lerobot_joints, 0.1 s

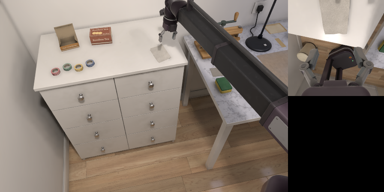R joints -57 242 242 8 -90 -1, 560 818 1066, -11 7 -99, 83 -54 -13, 64. Torso joints 759. Camera -266 364 1794, 50 38 -78, 55 -83 -5
{"j1.pos": -56.5, "j2.pos": 242.0, "j3.pos": 242.0, "j4.pos": 7.7, "j5.pos": -90.2, "j6.pos": -0.7, "grip.pos": 91, "t1.pos": 759.4}

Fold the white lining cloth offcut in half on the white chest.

{"j1.pos": -58.8, "j2.pos": 223.2, "j3.pos": 223.1, "j4.pos": 0.6, "j5.pos": -90.3, "j6.pos": 1.7, "grip.pos": 100, "t1.pos": 759.5}
